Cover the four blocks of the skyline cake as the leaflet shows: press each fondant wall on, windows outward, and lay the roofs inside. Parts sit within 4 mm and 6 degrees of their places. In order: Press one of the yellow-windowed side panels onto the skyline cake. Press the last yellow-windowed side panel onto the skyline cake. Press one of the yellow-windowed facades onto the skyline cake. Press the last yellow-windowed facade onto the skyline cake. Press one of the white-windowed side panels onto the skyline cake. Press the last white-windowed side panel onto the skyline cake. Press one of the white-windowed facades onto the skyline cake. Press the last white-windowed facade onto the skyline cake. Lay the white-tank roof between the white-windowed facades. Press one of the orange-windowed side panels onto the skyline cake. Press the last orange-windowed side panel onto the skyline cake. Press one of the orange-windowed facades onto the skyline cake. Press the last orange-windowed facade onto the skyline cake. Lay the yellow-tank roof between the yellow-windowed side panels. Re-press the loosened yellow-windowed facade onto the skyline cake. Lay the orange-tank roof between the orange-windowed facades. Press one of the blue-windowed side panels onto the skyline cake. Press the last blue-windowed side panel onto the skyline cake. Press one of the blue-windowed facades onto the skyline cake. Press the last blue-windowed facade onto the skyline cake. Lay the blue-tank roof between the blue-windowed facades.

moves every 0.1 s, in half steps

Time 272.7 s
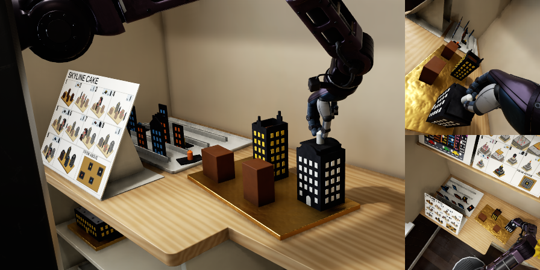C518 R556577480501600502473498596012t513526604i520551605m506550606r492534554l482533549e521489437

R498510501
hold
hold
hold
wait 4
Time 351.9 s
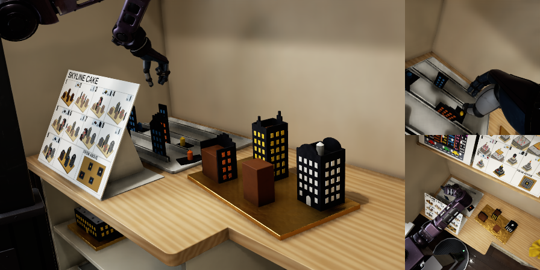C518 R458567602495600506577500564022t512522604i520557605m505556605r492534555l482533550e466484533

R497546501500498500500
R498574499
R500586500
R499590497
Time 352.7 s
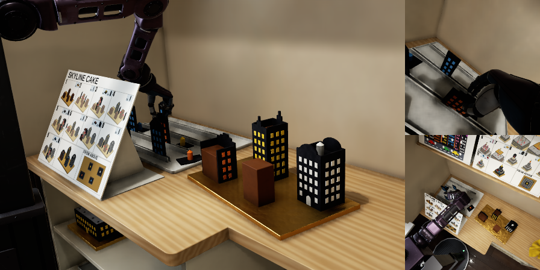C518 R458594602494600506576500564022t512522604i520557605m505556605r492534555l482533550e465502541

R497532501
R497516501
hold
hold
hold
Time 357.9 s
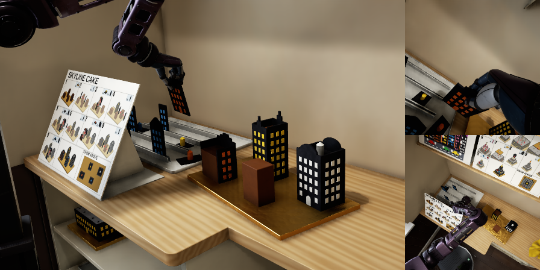C518 R476563560517596521580474554000t513533605i520546605m505546605r492534550l482534545e479485493

B440512481
B444512483
B451510485
B458509487
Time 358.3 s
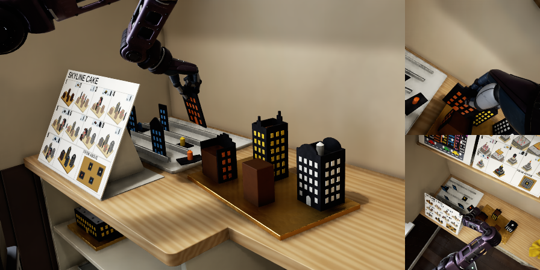C518 R487563530518596520583474549000t513533605i520546605m505546605r492534550l482534545e486485464

B469506490
B481504494
hold
hold
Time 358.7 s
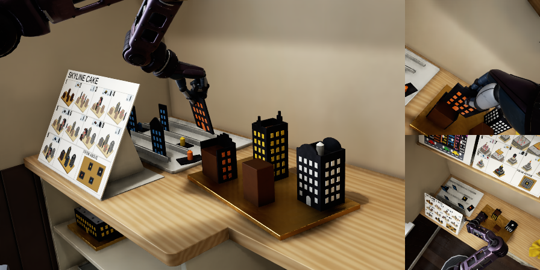C518 R490563519518596520584474548000t513533605i520546605m505546605r492534550l482534545e488485452

hold
hold
hold
hold
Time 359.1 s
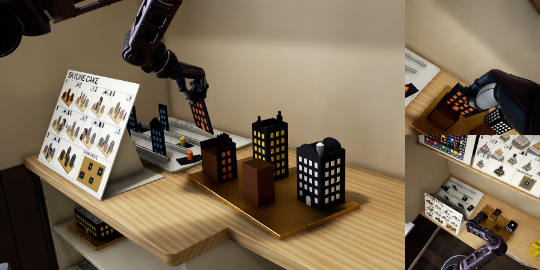C518 R490563520519596519584474548000t513533605i520546605m505546605r492534550l482534545e488485452

hold
hold
hold
hold
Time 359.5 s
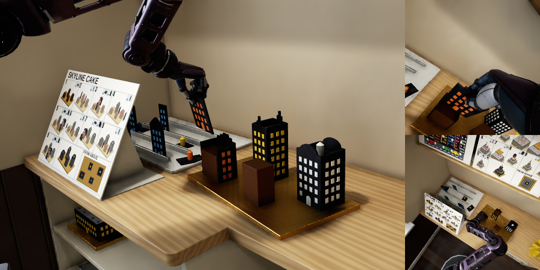C518 R490563520519596519584474548000t513533605i520546605m505546605r492534550l482534545e488485452

hold
R492518500498498499500
R489542501
R489566501497496497500
R492578500499498498500
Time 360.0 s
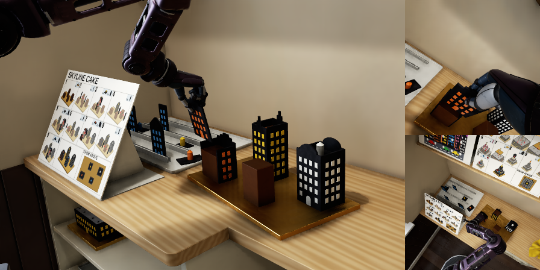C518 R489570520519596519583474549000t513533605i520546605m505546605r492534550l482534545e489490455

R494582498
R496578499
R496570499
R496560501
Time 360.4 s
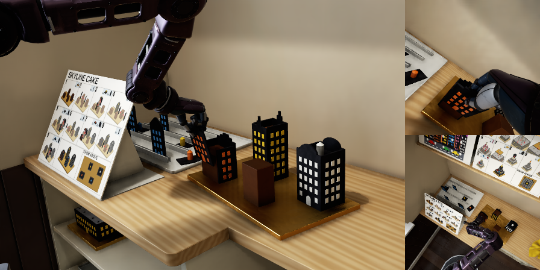C518 R488584520519596518583474550000t513533605i520546605m505546605r492534550l482534545e489501461

R498546501
R500532500
R500516500
R499506498
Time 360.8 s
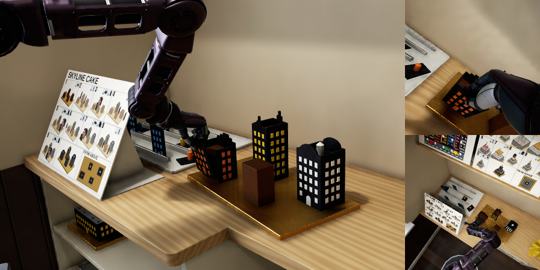C518 R489592520519596518583474550000t513533605i520546605m505546605r492534550l482534545e488506463

Rt500507497m500497499r500501499
hold
hold
hold
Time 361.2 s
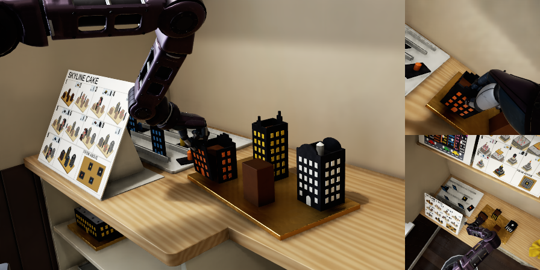C518 R489593520519596518583474550000t512533604i520546605m506546606r492535549l482534545e488506463

hold
hold
R503494503498500499500
R508490507
R514490510
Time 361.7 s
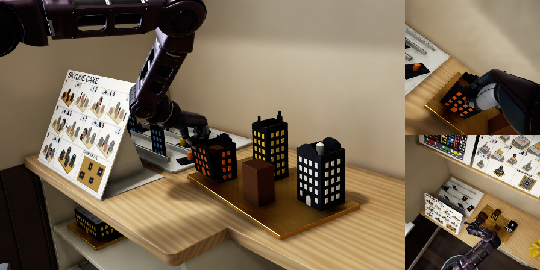C518 R490592520519596518583474550000t512533604i520546605m506546606r492535549l482534545e488506462

R516496511
R516502511
R512504508
R507508504
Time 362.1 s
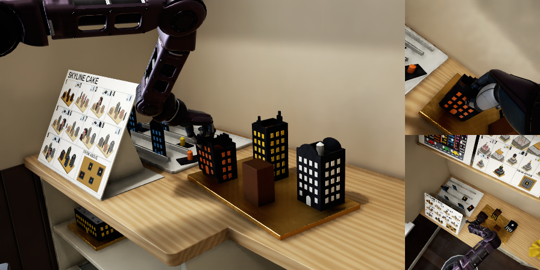C518 R492592522519597518583474550000t512533604i520546605m506546606r492535549l482534545e488506462

R502510501
R498510499
R498508499
hold
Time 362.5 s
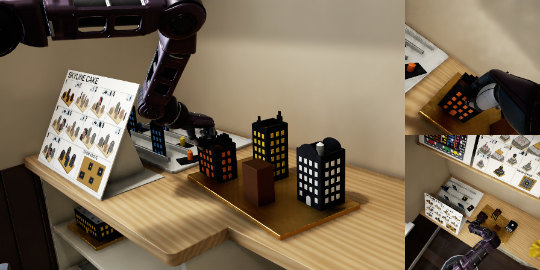C518 R493594522519597518583474550000t512533604i520546605m506546606r492535549l482534545e488507463

R498502499t500506498i499496499m499495498
hold
hold
hold
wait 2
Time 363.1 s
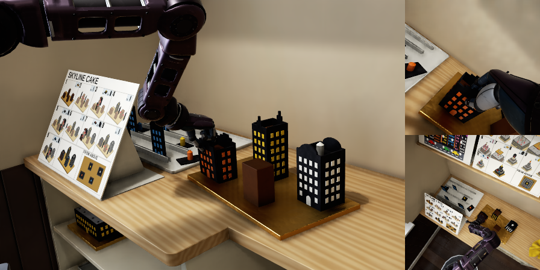C518 R493595522519597518583474550000t512533604i520546605m505545606r492535549l482534545e488508463

hold
R498496499
R498494499
R498492499
R498492499
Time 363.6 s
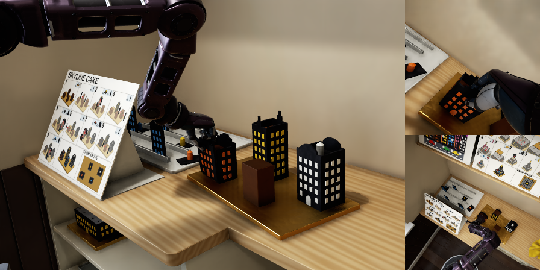C518 R493594522519597518583474550000t512533604i520546605m505545606r492535549l482534545e488507463

R498498499
R498506501
R498508499
R498506499
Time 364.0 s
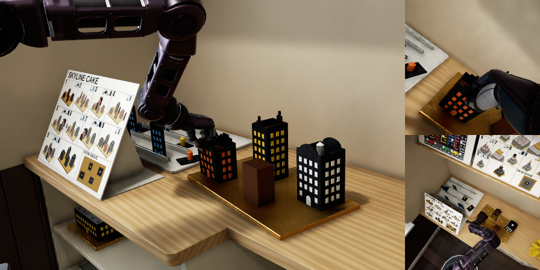C518 R493595522519596518583474550000t512533604i520546605m505545606r492535549l482534545e488508463

hold
hold
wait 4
R500500500
R501500502
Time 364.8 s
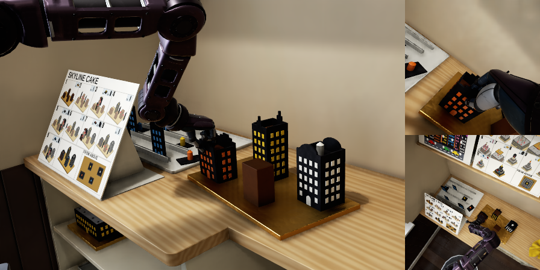C518 R493595523519597518583474550000t512533604i520546605m505545606r492535549l482534545e488508463

R503500503
R503498503
R503498503
R503498503
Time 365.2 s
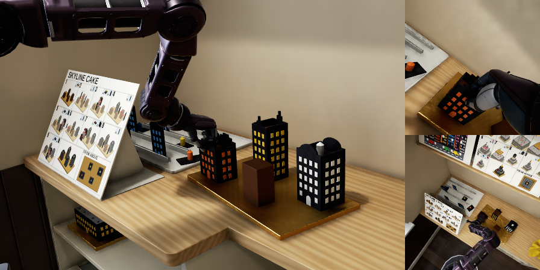C518 R494595523519597518583474550000t512532604i520546605m505545605r492535549l482534545e488508463

hold
R502500501
R502500501
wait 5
Rt500504499i500499499m500499499
Rt500501500i500501500m500500501
R500500500t500498500i500502500m500502500
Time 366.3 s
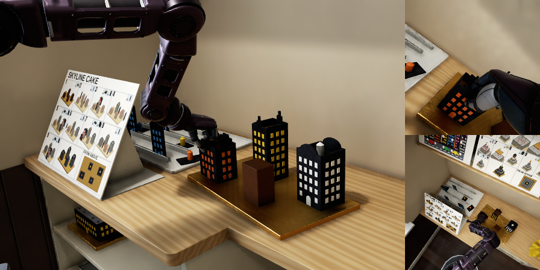C518 R495595523519597518583474550002t512530605i520546605m505545606r492535549l482534545e488508463

R498500499t500496500i500504500m500504500
Ri500504500m500505499
Rt500497500
Rt500499499i500502500m500503500r500500501l500500501
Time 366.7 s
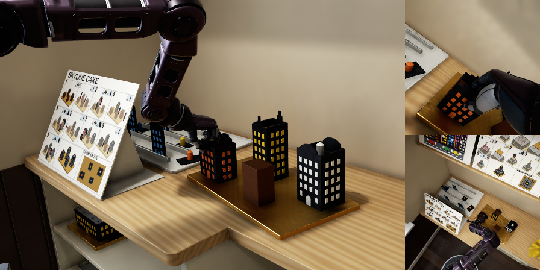C518 R495595523519597518583474550010t512527605i520549605m505549605r492535549l482534545e488508463

Rt500497499i500505500m500505500r500500502l500500502
Rt500498500r500500503
hold
Rt501499500l500500501
Rt501496500i500504500m501504500r500500502l500500501
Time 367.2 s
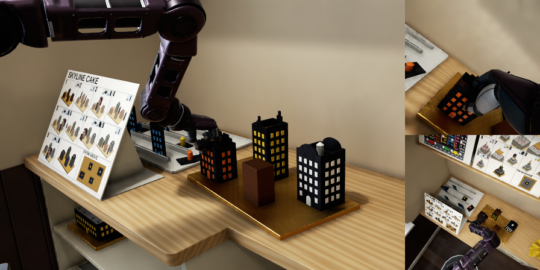C518 R495595523519597518583474550017t512524604i520554605m505554605r492535552l482534547e488508463

Rl500500501
Rl500500501
Rt500499500r500499501l500500501
hold
hold
Rr500499501l501499502
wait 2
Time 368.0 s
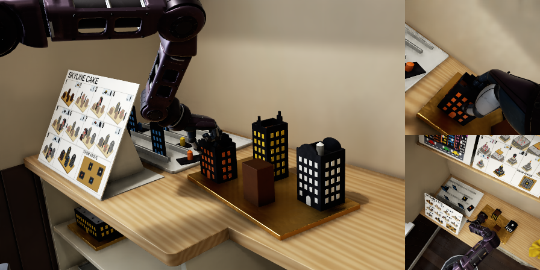C518 R495595523519597518583474550024t513521604i520558605m506558605r492534555l482533550e488508463

R498478499
R498458499t500498500i500502500m500502500
R498436499
R498430499
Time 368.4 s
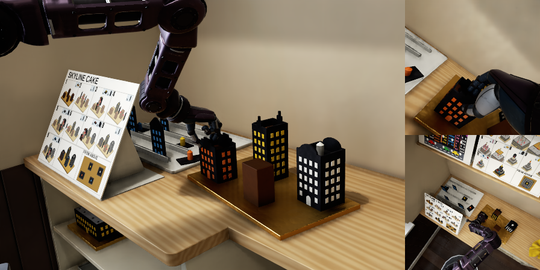C518 R495589523519596518583474550027t513520604i520559605m506559605r492533555l482533550e488503462

R499436498497502503500
R499450498494502507500
R497472497488502511500
R499488498485502514500
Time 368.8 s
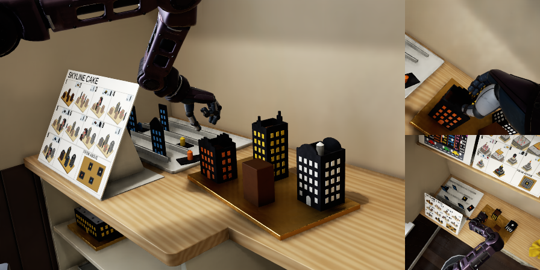C518 R494579523516598514584479550028t513519604i520560605m506560605r492533555l482533550e489495458

R508498502485502516500
R516500511484502518500
R526498518485502516500
R531498523485502514500
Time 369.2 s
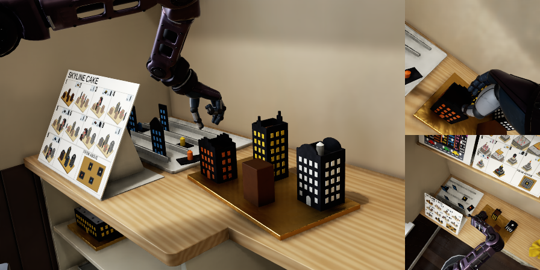C518 R497579524505600503586494550028t513519604i520560605m506560605r492533555l482533550e489494458

R522498517491502510500
hold
hold
hold
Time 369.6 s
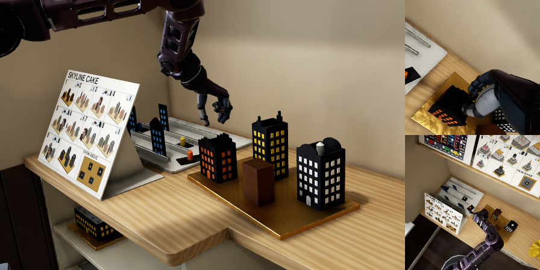C518 R500578526500600499587500549028t513519604i520560605m506560605r492533555l482533550e489495459

hold
R498500499 B503499501
B513497504
B526494509
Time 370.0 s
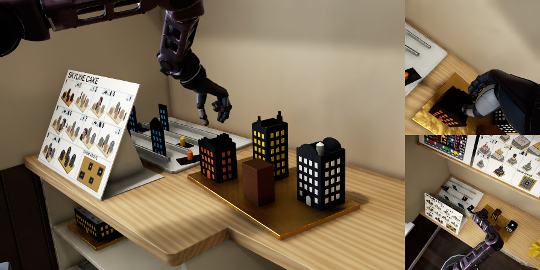C518 R500578527500600500587500549028t513519604i520560605m506560605r492533555l482533550e488495462

B539491514
B549488518
B557487521
B560486522
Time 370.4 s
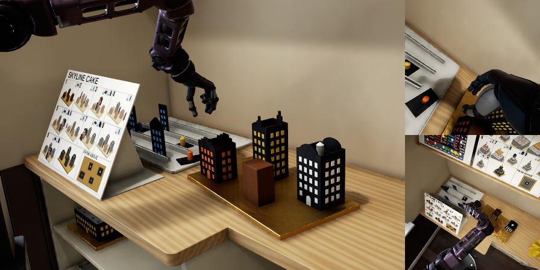C518 R491579555500600499584500554028t513519604i520560605m506560605r492533555l482533550e483496487

B560486521
B557487520
B552488518
B541490515
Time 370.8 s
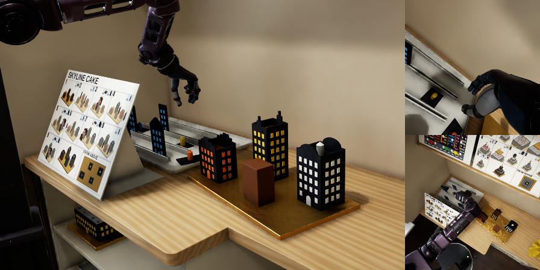C518 R479579586500600499581500559028t513519604i520560605m506560605r492533555l482533550e475495518

B529493511
B515497506
hold
hold
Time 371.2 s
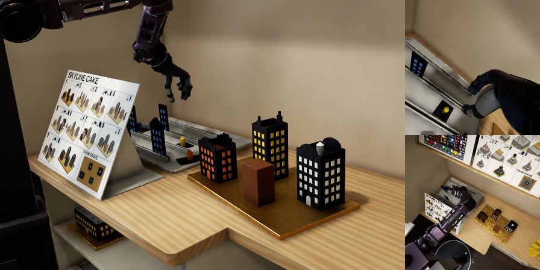C518 R474579596500600499580500561028t513519604i520560605m506560605r492533555l482533550e472495527

hold
hold
hold
hold
